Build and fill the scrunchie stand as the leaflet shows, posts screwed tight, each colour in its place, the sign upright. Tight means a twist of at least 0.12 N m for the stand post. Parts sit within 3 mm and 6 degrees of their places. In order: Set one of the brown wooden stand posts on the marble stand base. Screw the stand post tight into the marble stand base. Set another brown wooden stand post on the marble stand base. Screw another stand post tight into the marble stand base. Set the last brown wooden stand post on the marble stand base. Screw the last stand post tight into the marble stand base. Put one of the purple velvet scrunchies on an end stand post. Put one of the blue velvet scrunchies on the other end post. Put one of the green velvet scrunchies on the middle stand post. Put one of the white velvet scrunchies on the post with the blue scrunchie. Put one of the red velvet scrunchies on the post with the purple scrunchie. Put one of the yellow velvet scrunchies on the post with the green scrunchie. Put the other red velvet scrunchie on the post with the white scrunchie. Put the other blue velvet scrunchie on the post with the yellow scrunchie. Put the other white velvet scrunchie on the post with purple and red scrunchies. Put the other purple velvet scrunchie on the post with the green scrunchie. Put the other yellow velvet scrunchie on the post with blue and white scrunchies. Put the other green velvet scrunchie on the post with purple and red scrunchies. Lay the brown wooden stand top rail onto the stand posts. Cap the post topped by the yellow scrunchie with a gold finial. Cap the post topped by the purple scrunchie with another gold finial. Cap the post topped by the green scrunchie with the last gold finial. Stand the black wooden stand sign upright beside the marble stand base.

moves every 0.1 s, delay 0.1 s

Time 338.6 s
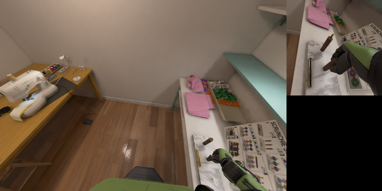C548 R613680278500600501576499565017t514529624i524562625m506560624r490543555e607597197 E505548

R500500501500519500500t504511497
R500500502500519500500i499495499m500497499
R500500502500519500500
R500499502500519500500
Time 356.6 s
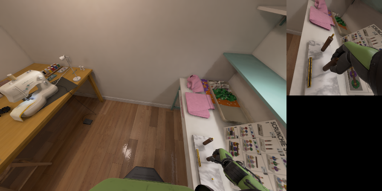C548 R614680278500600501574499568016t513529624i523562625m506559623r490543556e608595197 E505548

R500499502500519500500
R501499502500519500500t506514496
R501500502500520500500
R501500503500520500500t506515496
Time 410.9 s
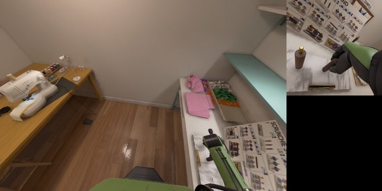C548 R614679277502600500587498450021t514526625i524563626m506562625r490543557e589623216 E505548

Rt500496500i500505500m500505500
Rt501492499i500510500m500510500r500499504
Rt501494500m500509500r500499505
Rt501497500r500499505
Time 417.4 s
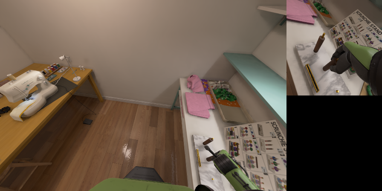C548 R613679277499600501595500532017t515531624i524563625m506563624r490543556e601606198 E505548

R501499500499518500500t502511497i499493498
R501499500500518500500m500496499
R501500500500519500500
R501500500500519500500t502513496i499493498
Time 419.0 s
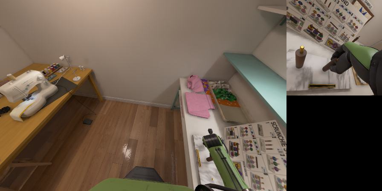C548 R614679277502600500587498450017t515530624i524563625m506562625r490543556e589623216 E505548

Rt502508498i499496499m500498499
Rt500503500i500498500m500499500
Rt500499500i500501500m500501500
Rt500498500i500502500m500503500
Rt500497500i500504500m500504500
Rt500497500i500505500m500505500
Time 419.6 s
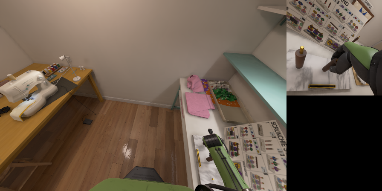C548 R614679277502600500587498450022t515527624i524565625m506564625r490543556e589623216 E505548

Rt500491500i500508500m500509501r500498504
Rt500493500i500507500r500497506
Rr500498507
Rm500502500r500499506
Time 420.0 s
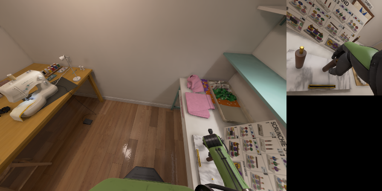C548 R614679277502600500587498450038t514520624i524573625m506573625r490541561e589623216 E505548

Rm500501500r500500504
Rr500500503
Rr500500502
R500500500501497500500
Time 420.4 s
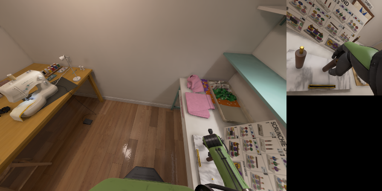C548 R614679277502600500587498450039t514519624i524573625m506573625r490541566e589623216 E505548

R500500500501493501500
R500500500500487501500
R500499501500482501500
R500499500500480501500
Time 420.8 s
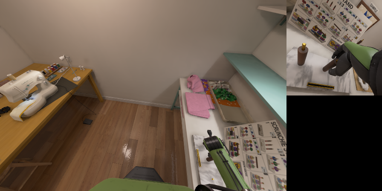C548 R614679278500600501594500466039t514519624i524574625m506573625r490541566e591620212 E505548

R500500500500480501500
R500501500500480501500
R499500501501480500500
R499500500501480500500
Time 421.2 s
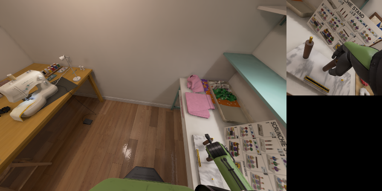C548 R614679278499600501600501495039t514519624i524574625m506573625r490541566e595615205 E505548

R499500500500480500500
R500500500500480500500
R499500500501480500500
R499500500501480500500
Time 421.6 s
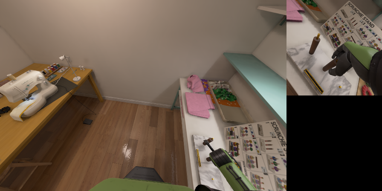C548 R614679278500600501597500525039t514519624i524574625m506573625r490541566e599608200 E505548

R500500500500480499500
R500500500500481499500
R500500500500481500500
R499500499500480500500
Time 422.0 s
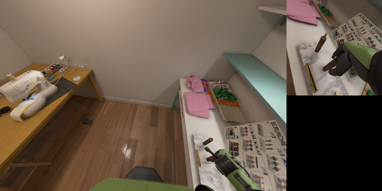C548 R613679278500600501585499552039t514519624i524574625m506573625r490541566e605600197 E505548

R500500499500480500500
R500500500500480501500
R500500500500480501500
R499500500500480501500
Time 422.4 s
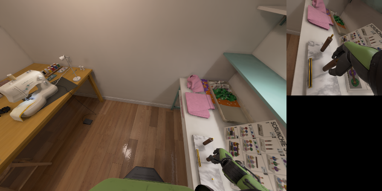C548 R613679278500600501566500575039t514519624i524574625m506573625r490541566e612590198 E505548

R500499500499480500500
R500499500499480500500
R500500500500481501500
R500500500500481501500
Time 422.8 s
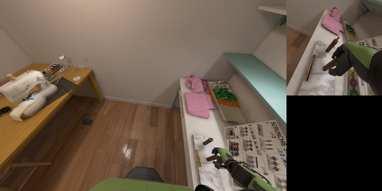C548 R613679277499600500542501591039t514519624i524574625m506573625r490541566e617582201 E505548

R500500500500480500500
R500500500501480500500
R500500500501481500500
R500499500501485500500
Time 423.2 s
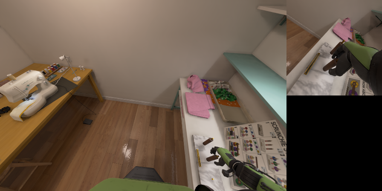C548 R613679277499600500514500599039t514519624i524574625m506573625r490541566e620577204 E505548

R500499500501490500500
R500500500501495500500
hold
hold
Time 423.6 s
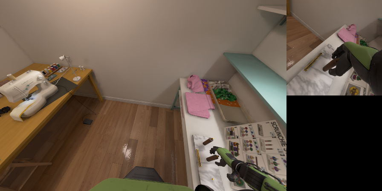C548 R613679277499600502504499600039t514519624i524574625m506573625r490541566e621576205 E505548

hold
Rt501509500i500492500m500491500
Rt501505499i500498499m500498499
R500501501500503500500t502519496i499491498m500491497r500500498
R500501501499507500500t500504500i500495500m500495500r500499500
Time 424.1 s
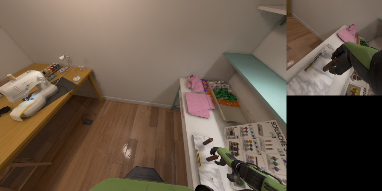C548 R613679277499600502506498600026t516527623i524569625m506568624r490541566e620576205 E505548

R499500501499512500500i500498501m500497501
R499499501499516500500t499493501i501499501m500498501r500500501
R500499500499519500500t500505499i500498499m500498499
R500500500499519500500t502523493i499489497m500489496r500501498
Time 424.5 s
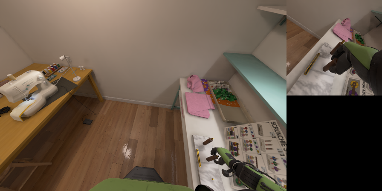C548 R613679277499600500527500596023t515527624i524565625m506564625r490540566e619579203 E505548

R500500500500519500500t504537485i497482494m499484493r500500497
R500500500500518500500t505536483i497483494m499484492
R500499500500518500500t505533485m499485493r500500497
R500499500500519499500t504528488i498486495m500487494r500500497
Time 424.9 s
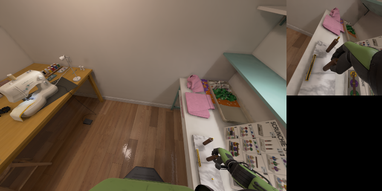C548 R613679277499600500552500585015t514532623i523563625m506561624r490540563e615585199 E505548

R500500500500519499500t504524491i499488496m500489496
R500500500500519500500t503520493i499491497m500491497r500500497
R500500500501518500500t503515495i499493498m500493497
R500500500500518500500t502512497i499494499m500495498r500501497
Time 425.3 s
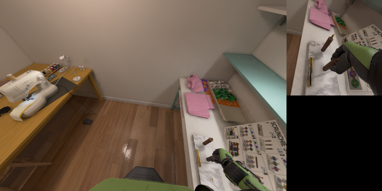C548 R613679278499600501574500568016t515531624i524563625m506561625r490540559e610593197 E505548

R500500500500519500500t502509498i499496499m500496499
R500500500500519500500t501508498m500497499r500501498
R500500500500519500500t501508498r500501498
R501500500499518500500t501507498i499497499m500497499
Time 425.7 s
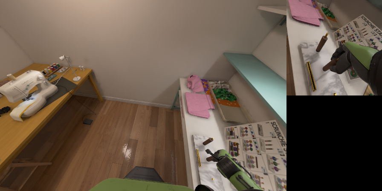C548 R613679277500600502590500544017t515530624i524563625m506562625r490542557e604602197 E505548

R501500500499518500500t502508498i499496499r500501499
R501500499500519500500t502509498
R501500499500519500500t502511497i499495498m500496498
R501500500500519500500
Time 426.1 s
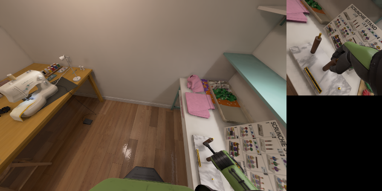C548 R614679277499600501598500519017t516530624i524563625m506561625r490543556e599610200 E505548

R501500500500519500500i499495499
R501500500500518500500t501513497i499495499
R501500500499518500500t501515496i499494499m499496499
R501500500499519500500
